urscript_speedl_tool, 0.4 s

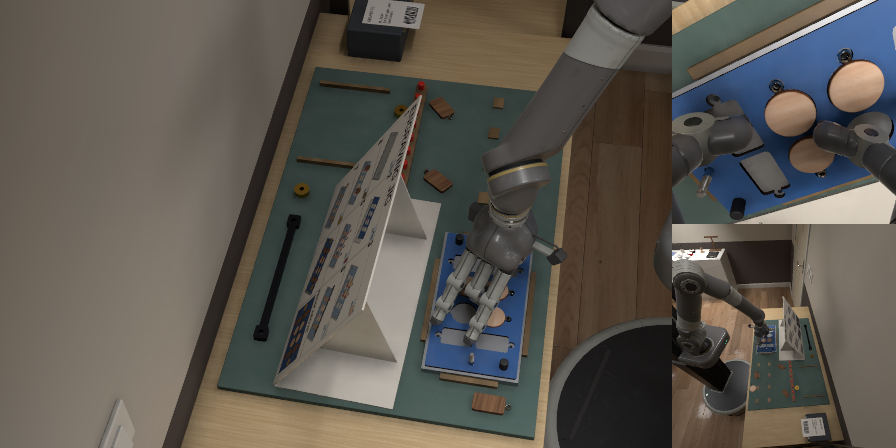R 204 1442 1012, -2 100 -1, -63 -2 -77, 41, tips 0 -34 158, 30 121 160, 0 31 160, -30 126 156. Base. Camera 1487, -3 78 62, 100 4 0

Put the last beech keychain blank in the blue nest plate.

speedl(in_tool([-0.069, -0.220, -0.048, 0.00, -0.01, 0.21]), a=5)
rq_move(181)
set_thumb([0.000, 0.000, 0.000])
set_index([0.000, -0.002, 0.004])
set_middle([0.000, 0.000, 0.000])
set_ring([0.000, 0.000, 0.000])
set_base([0.000, 0.000, 0.000])
